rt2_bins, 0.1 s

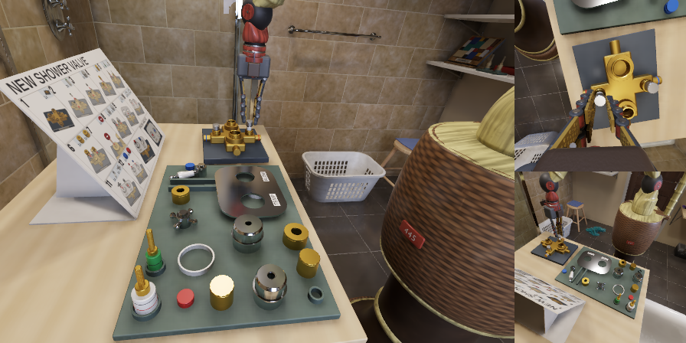R 461 -457 105, 0 0 -100, 98 -17 0, 20. Camera 631 310 372, -23 -83 -51, -97 22 8

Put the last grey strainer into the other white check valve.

0 128 128 127 128 128 128 226
